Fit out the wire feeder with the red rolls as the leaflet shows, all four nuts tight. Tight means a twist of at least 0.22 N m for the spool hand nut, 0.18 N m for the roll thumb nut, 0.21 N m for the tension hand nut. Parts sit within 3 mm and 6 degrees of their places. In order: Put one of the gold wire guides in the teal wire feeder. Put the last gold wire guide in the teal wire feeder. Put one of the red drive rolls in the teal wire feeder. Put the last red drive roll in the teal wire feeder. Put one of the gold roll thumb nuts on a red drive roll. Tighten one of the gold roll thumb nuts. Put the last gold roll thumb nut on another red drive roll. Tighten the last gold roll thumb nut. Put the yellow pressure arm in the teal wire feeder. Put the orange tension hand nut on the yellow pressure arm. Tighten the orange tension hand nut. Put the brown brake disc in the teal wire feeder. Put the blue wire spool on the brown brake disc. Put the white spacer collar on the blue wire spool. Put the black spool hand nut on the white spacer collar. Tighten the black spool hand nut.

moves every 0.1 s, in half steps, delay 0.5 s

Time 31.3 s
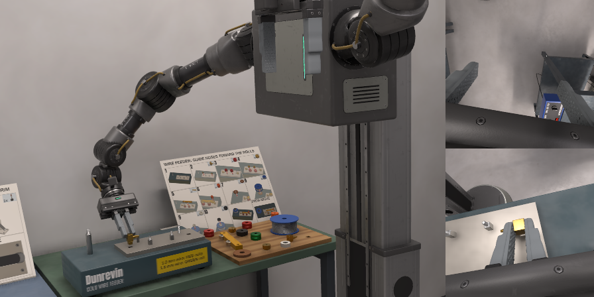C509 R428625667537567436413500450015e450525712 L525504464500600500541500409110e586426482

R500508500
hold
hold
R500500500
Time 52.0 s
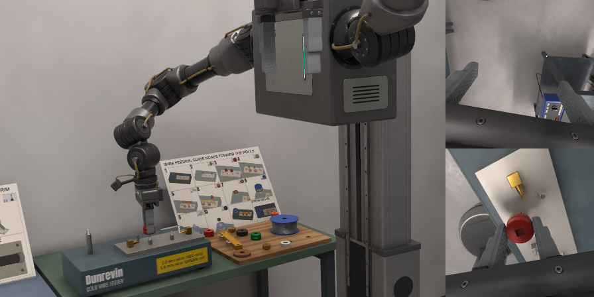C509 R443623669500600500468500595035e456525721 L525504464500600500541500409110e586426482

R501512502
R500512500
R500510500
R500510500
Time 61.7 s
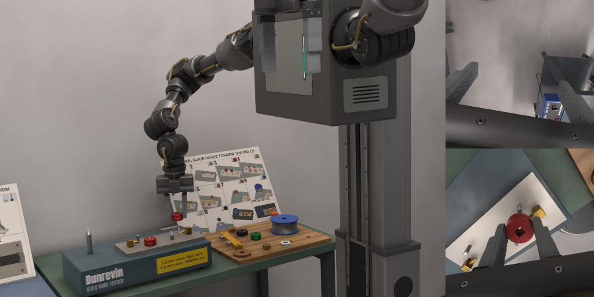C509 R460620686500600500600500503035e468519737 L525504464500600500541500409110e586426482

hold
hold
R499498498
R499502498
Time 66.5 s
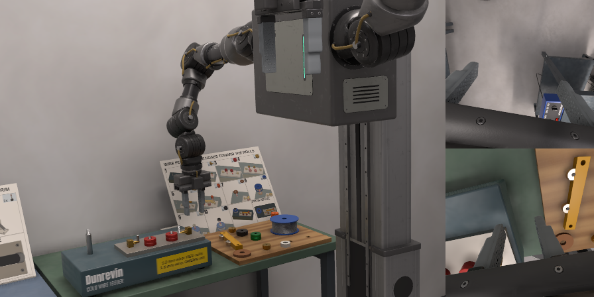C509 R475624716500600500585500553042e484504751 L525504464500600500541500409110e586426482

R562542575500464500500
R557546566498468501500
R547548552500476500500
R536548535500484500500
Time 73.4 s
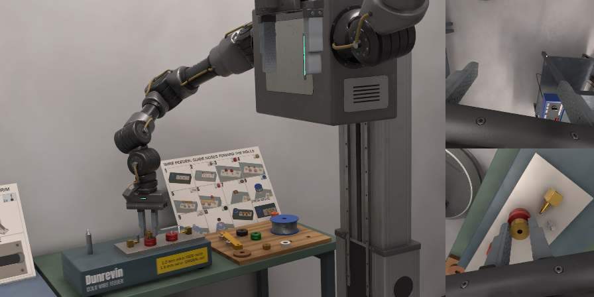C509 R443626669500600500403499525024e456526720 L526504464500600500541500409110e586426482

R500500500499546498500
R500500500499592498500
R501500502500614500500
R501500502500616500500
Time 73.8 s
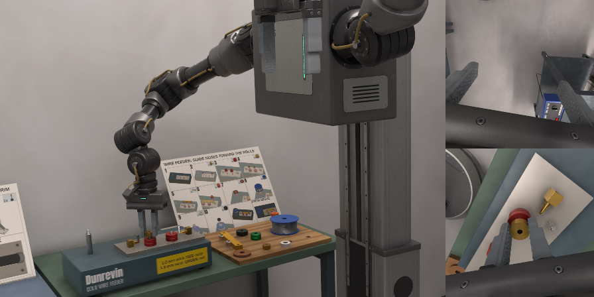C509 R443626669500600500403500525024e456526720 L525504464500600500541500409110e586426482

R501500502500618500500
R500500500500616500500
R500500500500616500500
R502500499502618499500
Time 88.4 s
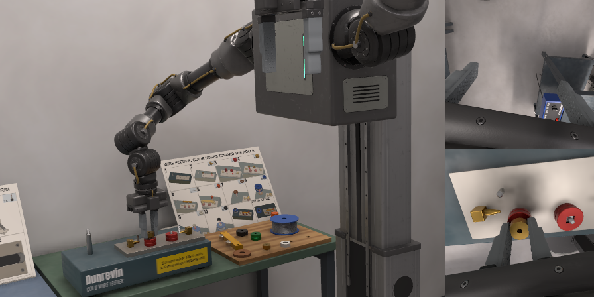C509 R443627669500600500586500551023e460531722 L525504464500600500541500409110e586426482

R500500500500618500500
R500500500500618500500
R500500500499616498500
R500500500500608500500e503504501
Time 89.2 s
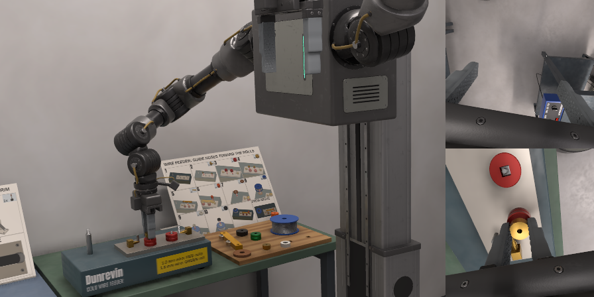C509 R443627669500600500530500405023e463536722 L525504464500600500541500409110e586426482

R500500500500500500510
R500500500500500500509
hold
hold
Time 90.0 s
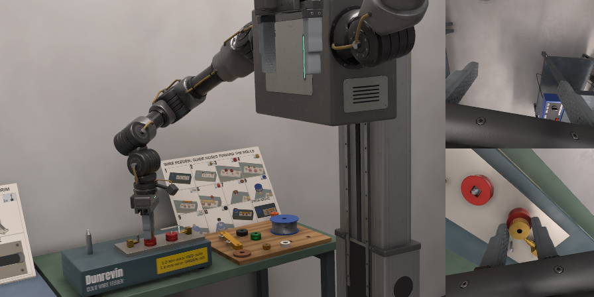C509 R443627669500600500489500401032e463536722 L525504464500600500541500409110e586426482

R500500500500384500500
R500500500500384500500
R502500499500384500500
R500500500500384500500
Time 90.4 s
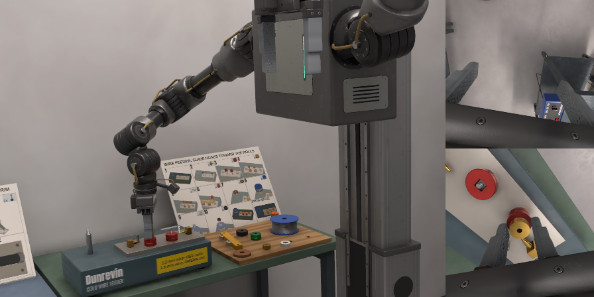C509 R443627669500600500511500401032e463536722 L525504464500600500541500409110e586426482

R500500500500384500500e489484497
R500500500500384500500
R500498500500382500500
R501500502500382500500
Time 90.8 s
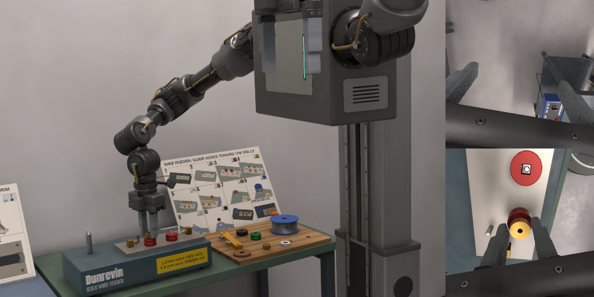C509 R443627669500600500587500451032e461534722 L525504464500600500541500409110e586426482

R500500500500384500500
R500500500500384500500
R500498500500384500500
R500500500500384500500
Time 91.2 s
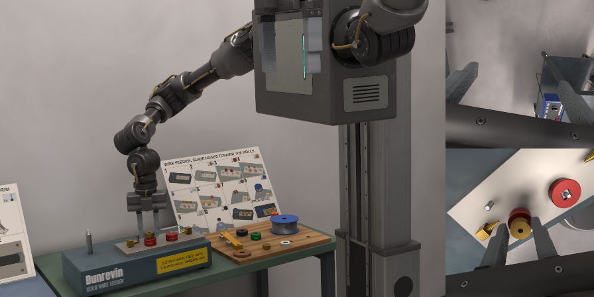C509 R443627669500600500597500522032e460531721 L525504464500600500541500409110e586426482

R500500500500384500500
R500500500500382500500e490486499
R500500500500382500500
R500500500500384500500
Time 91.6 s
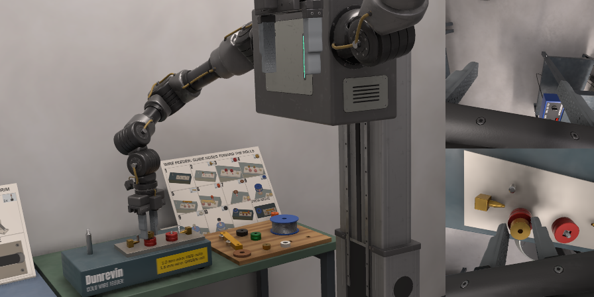C509 R443627669500600500548500588032e459530721 L525504464500600500541500409110e586426482

R500500500499384498500
R500498500499382498500
R500498500498384501500
R500500500498384501500
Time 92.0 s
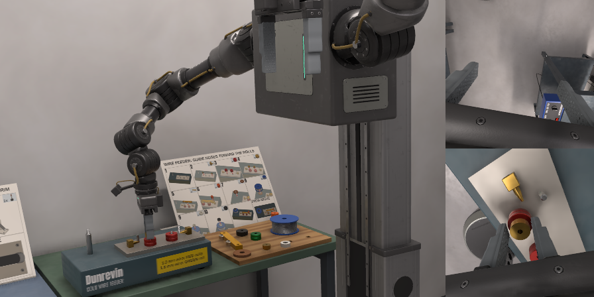C509 R443627669500600500466500594032e457528720 L525504464500600500541500409110e586426482

R501500502500384500500e491484496
R501500502500382500500
R500500500500390500468
R502500499500430500500
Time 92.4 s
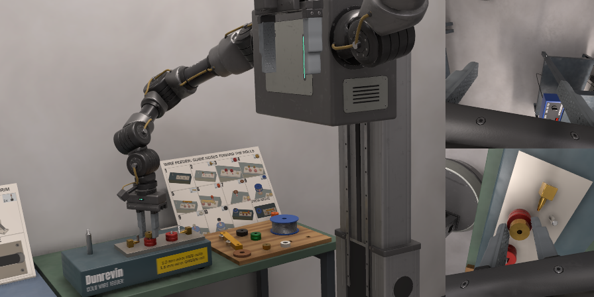C509 R443627669500600500404500527032e455525720 L525504464500600500541500409110e586426482

hold
hold
R500500500500508500500
R500500500500548500500
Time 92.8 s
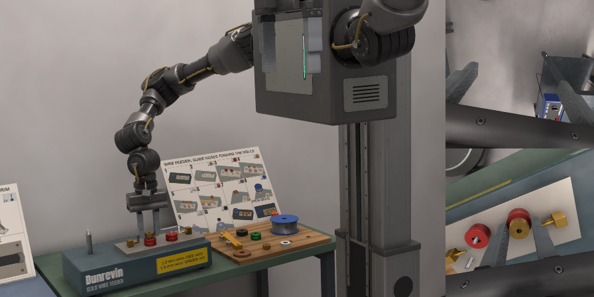C509 R443627669500600500411500455032e454523719 L525504464500600500541500409110e586426482

R500500500500590500500
R500500500500612500500
R500500500500616500500
R499500498500616500500
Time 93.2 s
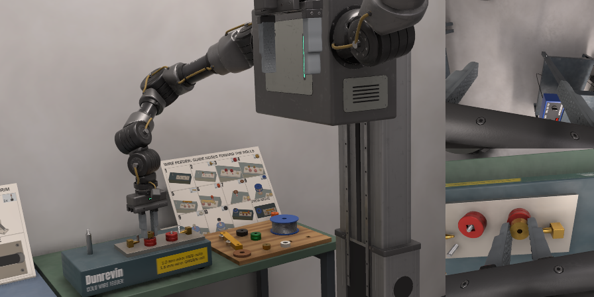C509 R443627669500600500422500438023e454523719 L525504464500600500541500409110e586426482

R499500498500618500500
R499500498500618500500e504504503
R500500500500616500500
R500500500500616500500
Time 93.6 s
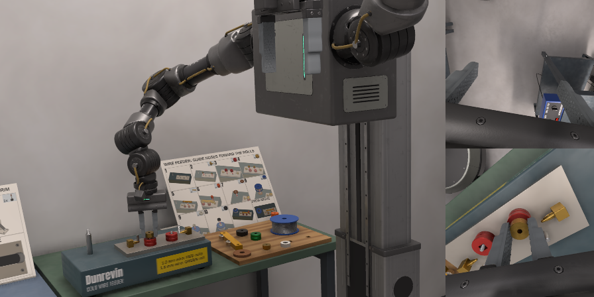C509 R443627669500600500400500497023e455524719 L525504464500600500541500409110e586426482

R500500500500618500500
R500500500500618500500
R500500500500618500500
R500500500500618500500
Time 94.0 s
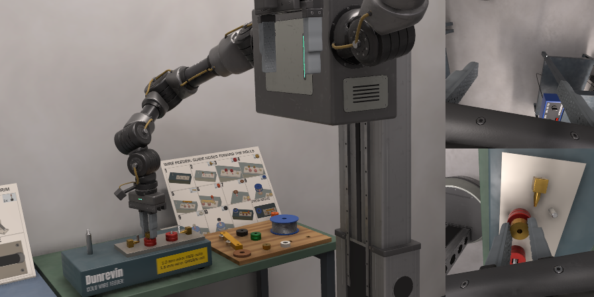C509 R443627669500600500431500572023e456526720 L525504464500600500541500409110e586426482

R500500500500616500500
R500500500500616500500e502506499
R500500500500616500500
R500500500500618500500
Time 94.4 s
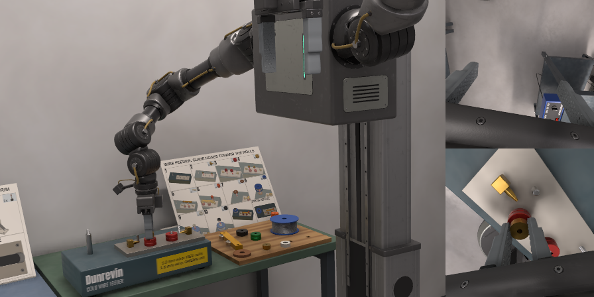C509 R443627669500600500509500600023e458528721 L525504464500600500541500409110e586426481

R500500500500618500500
R500500500500618500500
R500500500500616500500
R500500500500616500500
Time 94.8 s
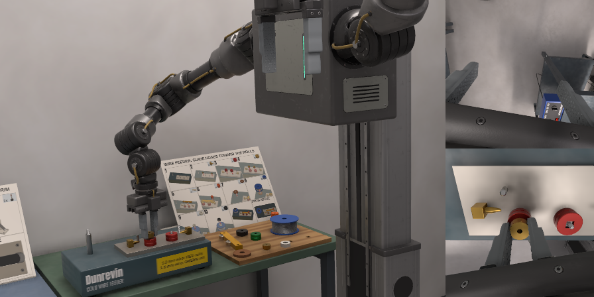C509 R443627669500600500580500560023e459530721 L525504464500600500541500409110e586426482

R500500500500616500500
R500500500500618500500
R500500500500616500500e503506498
R500500500500618500500
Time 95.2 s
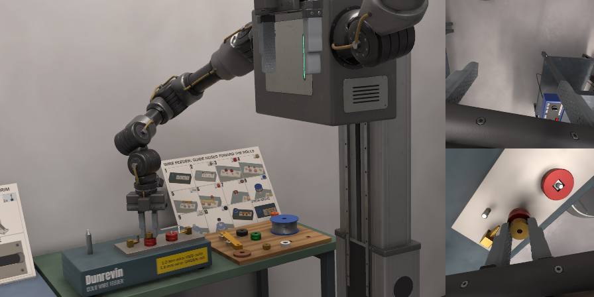C509 R443627669500600500598500479023e461533722 L525504464500600500541500409110e586426482

R500500500500610500500
R500500500500572500500
hold
hold
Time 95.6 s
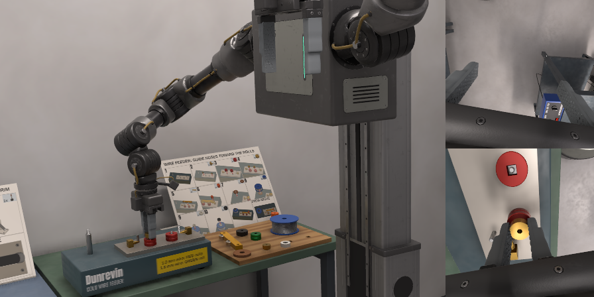C509 R443627669500600500549500413023e463535722 L525504464500600500541500409110e586426482

hold
R500500500500500500510
R500500500500500500509
hold
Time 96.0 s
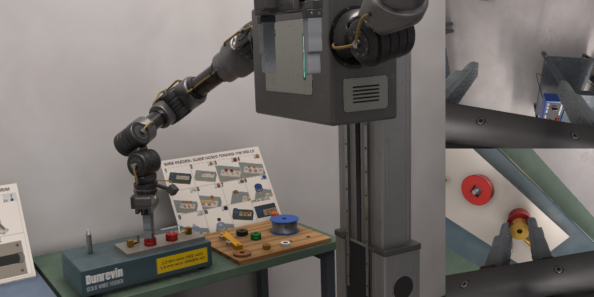C509 R443627669500600500489500401023e463537722 L525504464500600500541500409110e586426482

hold
R500498500500474500500
R500498500499430498500
R500500500499396498500
R500500500500384500500
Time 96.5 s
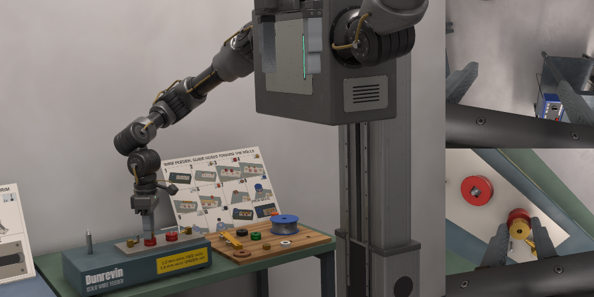C509 R443627669500600500488500401032e463537722 L525504464500600500541500409110e586426482

R500500500500384500500e491486500
R500500500500384500500
R500500500500382500500
R500500500498382501500
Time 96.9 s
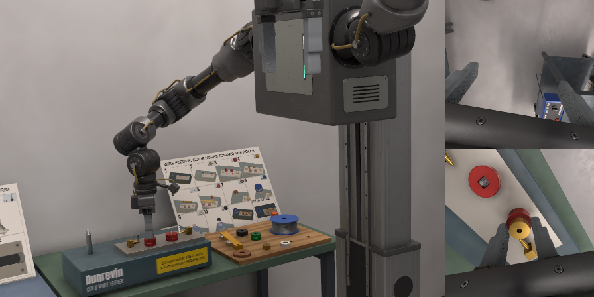C509 R443627669500600500521500402032e463536722 L525504464500600500541500409110e586426482

R500500500498384501500
R500500500500384500500
R500498500500384500500
R500500500500382500500e489486497
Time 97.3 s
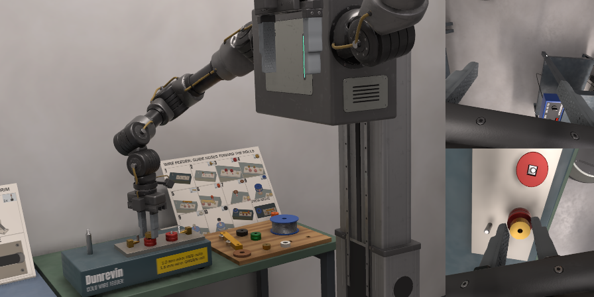C509 R443627669500600500587500451032e461534722 L525504464500600500541500409110e586426482

R502500499500384500500
R500498500500384500500
R501500502500384500500
R500500500500382500500
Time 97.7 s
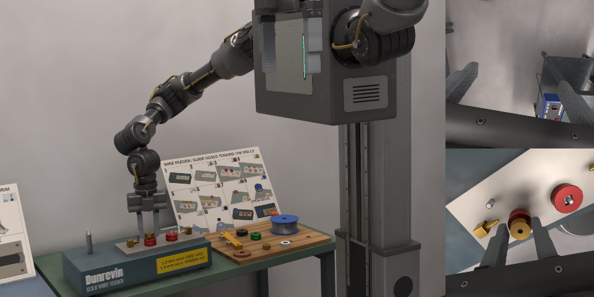C509 R443627669500600500595500532032e460532722 L525504464500600500541500409110e586426482

R500500500498382501500
R500500500498384501500
R501500502500384500500e491486496
R500498500500384500500
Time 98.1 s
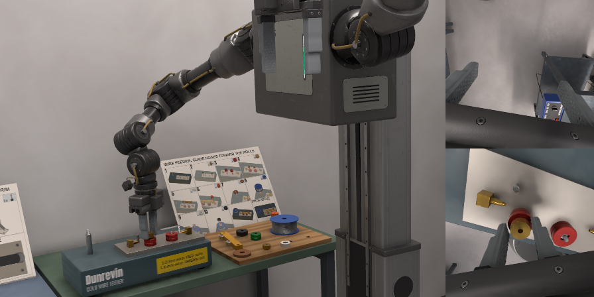C509 R443627669500600500539500592032e458530721 L525504464500600500541500409110e586426482

R499500498500382500500
R500500500500382500500
R500500500500382500500
R500500500500382500500
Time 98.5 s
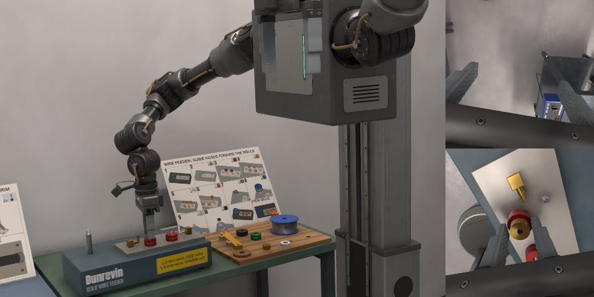C509 R443627669500600500448500585032e457527720 L525504464500600500541500409110e586426482

R501500502500384500500
R500498500500384500500e489482497
R500500500499410498468
R499500498499454498500
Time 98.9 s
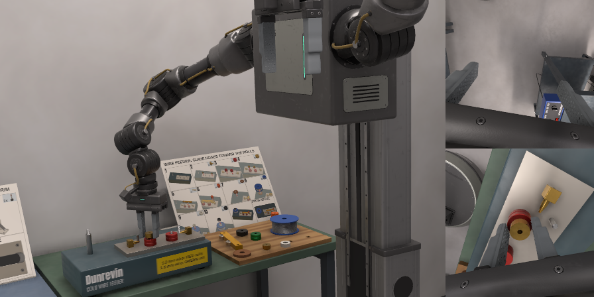C509 R443627669500600500401500517032e455525719 L525504464500600500541500409110e586426481

R500500500
hold
R500500500500526500500
R500500500500570500500
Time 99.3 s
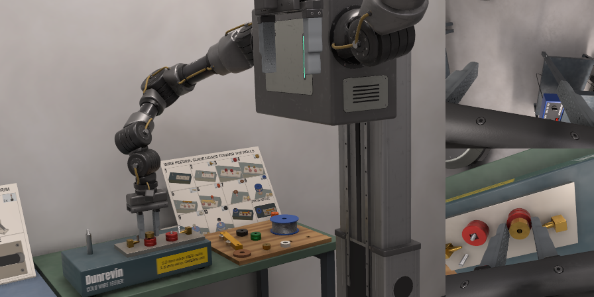C509 R443627669500600500415500448032e454523719 L525504464500600500541500409110e586426481

R500500500500604500500
R500500500501616502500
R500500500501616502500
R500500500500616500500
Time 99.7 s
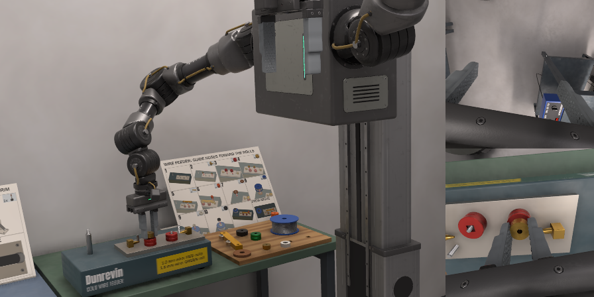C509 R443627669500600500420500439023e453523718 L525504464500600500541500409110e586426482

R500500500500618500500
R500500500500618500500
R500500500500618500500
R500500500500618500500e502504499
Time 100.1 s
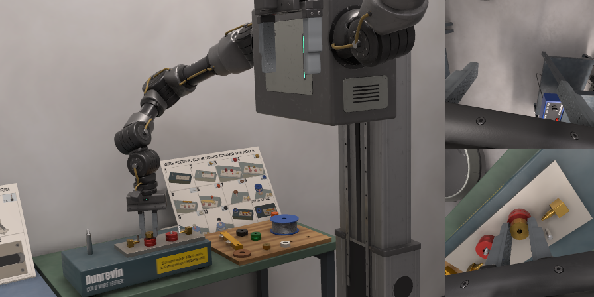C509 R443627669500600500400500508023e455524719 L525504464500600500541500409110e586426482

R500500500500618500500
R500500500500618500500
R500500500500616500500
R500500500500618500500
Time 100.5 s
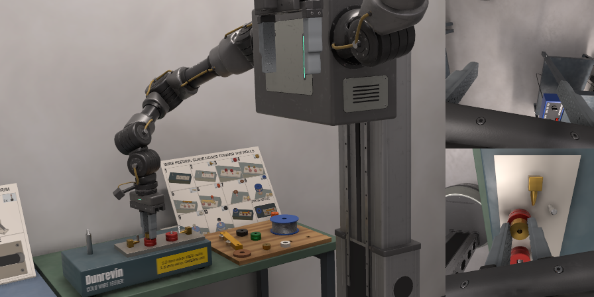C509 R443627669500600500440500580023e457527720 L525504464500600500541500409110e586426482

R500500500502616499500
R500500500500618500500
R500500500500618500500
R500500500500618500500
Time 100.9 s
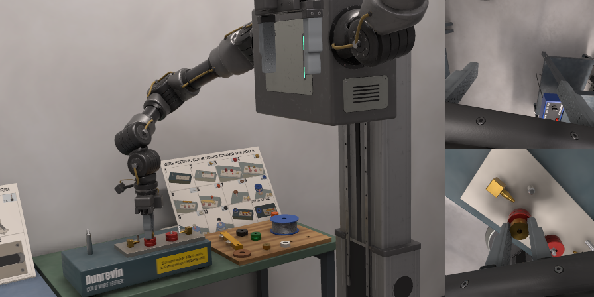C509 R443627669500600500532500595023e458529721 L525504464500600500541500409110e586426482

R500500500500608500500
R500500500500594500500
R500500500500572500500e500500500
R500500500500552500500
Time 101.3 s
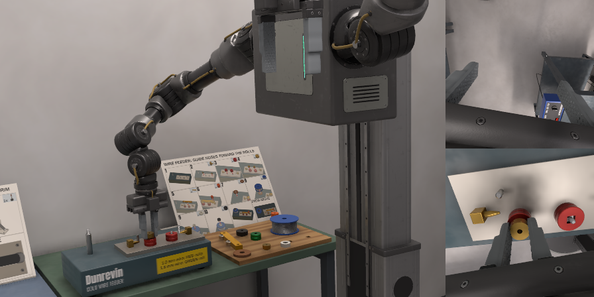C509 R443627669500600500587500549023e460531721 L525504464500600500541500409110e586426482

R500500500500540500500
R500498500500534500500
R500498500500534500500
R500498500500534500500
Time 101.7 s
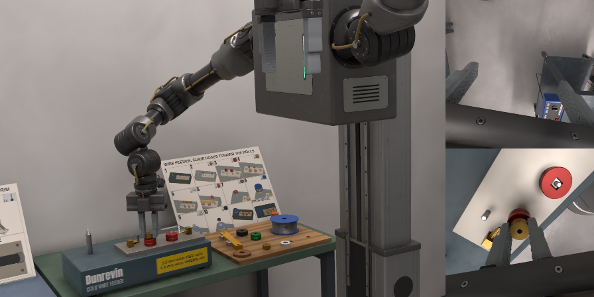C509 R443627669500600500597500478023e461533722 L525504464500600500541500409110e586426482

R500498500500534500500
R500498500500534500500
R500498500500530500500
R500498500500522500500
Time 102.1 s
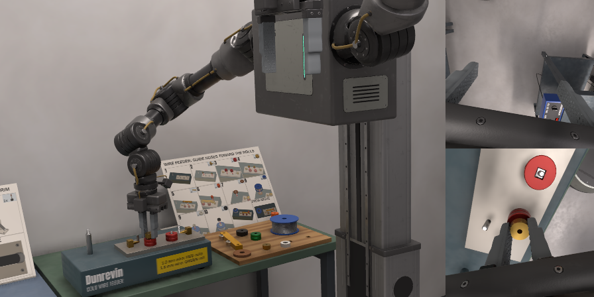C509 R443627669500600500585500448023e461534722 L525504464500600500541500409110e586426482

R500498500500516500500
R500500500500514500500
R500500500500500500500
R500500500500494500500
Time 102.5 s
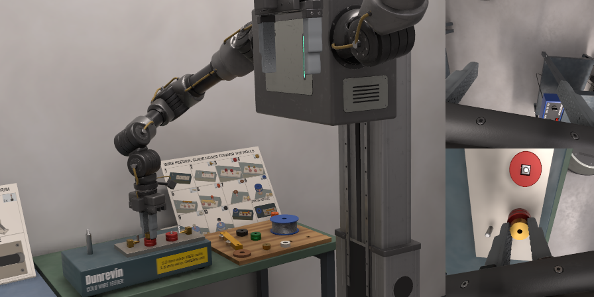C509 R443627669500600500571500430023e462534722 L525504464500600500541500409110e586426482

hold
hold
hold
R500500500500498500512
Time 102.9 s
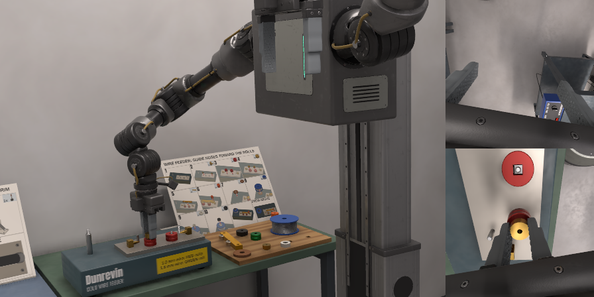C509 R443627669500600500566500425023e462535722 L525504464500600500541500409110e586426482

R500496500
R501482502
R506466506500496500500
R520462528500486500500
R537468550500474500500
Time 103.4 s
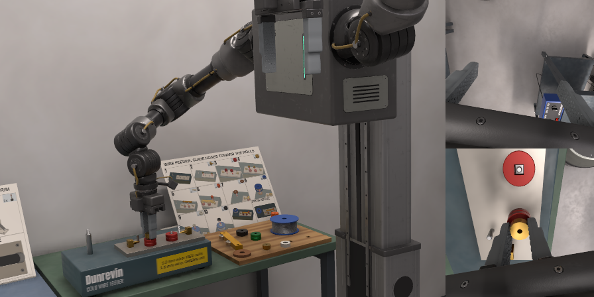C509 R443627669500600500567500426023e462534722 L525504464500600500541500409110e586426482

R556482567500462500500
R568492577500454500500
R575500577499450498500
R579504573499450498503
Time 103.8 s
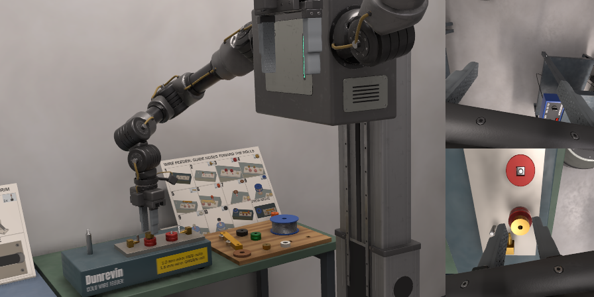C509 R444623670500600500569500428035e462533723 L525504464500600500541500409110e586426482

R583508566500450500500
R586510560500448500500
R592514554500448500500
R597518547500448500500
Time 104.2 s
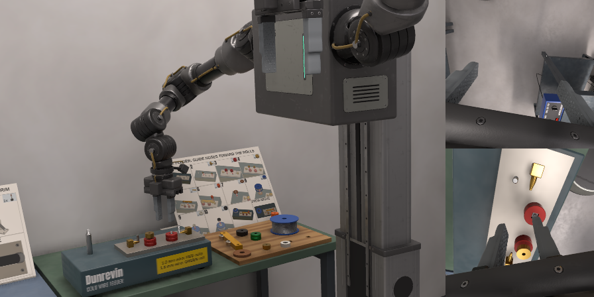C509 R456619684499600500587501450035e469524735 L525504464500600500541500409110e586426481

R597522540500448500500
R601524533499446498500
R600526524499448498500
R601530517498450501500
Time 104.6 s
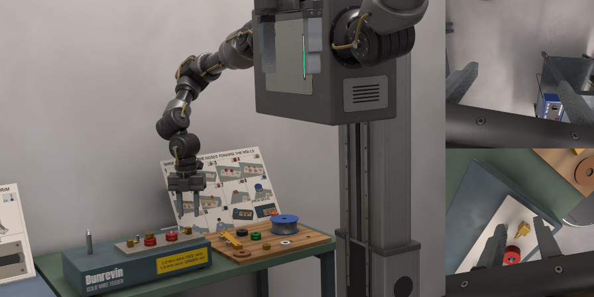C509 R473621698500600500599500486038e479515746 L525504464500600500541500409110e586426482

R602534507498452501500
R600536504500452500500
R595542498500456500500e533564493
R588546494498460501500e536568491
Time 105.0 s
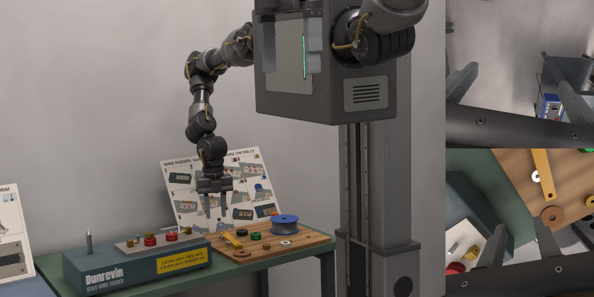C509 R494626706501600500597499523038e486510751 L525504464500600500541500409110e586426482

R569546492499468503500
R551544492501478502500
R529538495500486500500
R514530497
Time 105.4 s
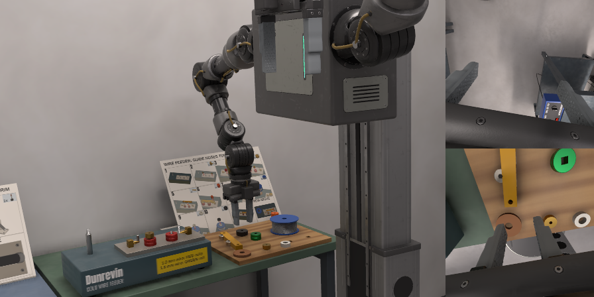C509 R515633707501600500584499555038e492517752 L525504464500600500541500409110e586426482

R503516498500498500500
hold
hold
R501508497
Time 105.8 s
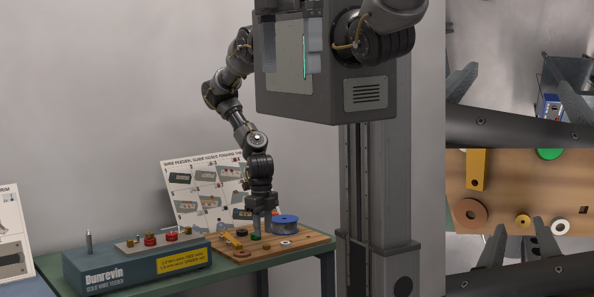C509 R529643706500600500571500571038e499531750 L525504464500600500541500409110e586426482

R503520496
R503526496
R501528497
R499524498
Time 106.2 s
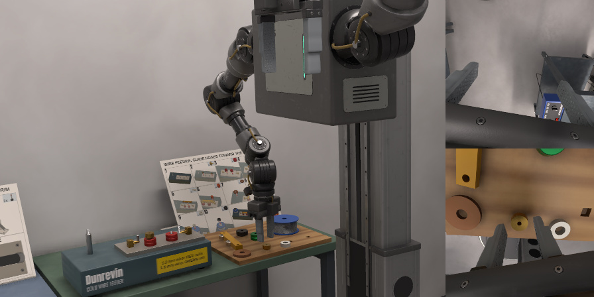C509 R530646705500600500569500572038e501534749 L525504464500600500541500409110e586426482

R500516500
hold
R502502499
R500500500500500500462
